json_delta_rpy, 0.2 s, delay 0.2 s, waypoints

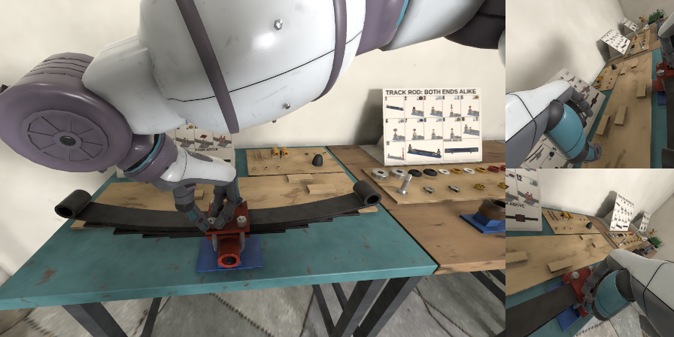R 540 54 121, 0 1 -100, 56 -83 -1, 5, tips 21 44 153, 34 71 155, 8 67 153. L 718 298 170, 17 -20 -97, -63 73 -26, 57, tips 21 -19 153, 30 -97 155, 6 -96 155. Base. Head -4 31. Camera 270 -6 391, 85 -6 -52, -7 -100 0

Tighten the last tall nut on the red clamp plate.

{"right": {"position": {"x": 0.9, "y": -0.2, "z": 0.4}, "rotation": {"roll": -0.8, "pitch": 0.0, "yaw": -11.0}, "grip": 0.00, "thumb": {"thumb_x": 2.3, "thumb_y": 16.3, "thumb_z": -5.8}, "index": {"index_x": -2.5, "index_y": -10.9, "index_z": -3.9}, "middle": {"middle_x": 0.2, "middle_y": -5.0, "middle_z": -2.2}}, "left": {"position": {"x": 0.2, "y": -0.2, "z": 0.2}, "thumb": {"thumb_x": 0.0, "thumb_y": -0.3, "thumb_z": 0.0}, "index": {"index_x": 0.0, "index_y": -0.8, "index_z": -0.3}, "middle": {"middle_x": 0.0, "middle_y": 0.1, "middle_z": 0.0}}, "base": {"forward": -0.1, "left": -0.2, "turn_left": 0.0}}
